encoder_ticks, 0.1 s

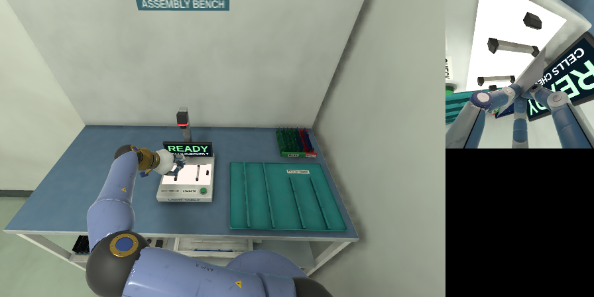R joints -86 71 -69 78 25 55 41, 544 322 109, 51 -43 -75, 82 -1 57, 0, tips 0 -7 147, 6 5 146, -8 6 146. Torso joints 572. Base. Head 0 46. Camera 21 152 738, 70 0 -72, 0 -100 0
1072,2857,1262,2941,2335,2671,2516,0,0,-7,147,6,5,146,-8,6,146,572,0,0,2048,2048,2568

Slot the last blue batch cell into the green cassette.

1052,2788,1264,3038,2319,2604,2432,0,0,0,143,1,0,143,-4,1,143,572,0,0,2048,2048,2568
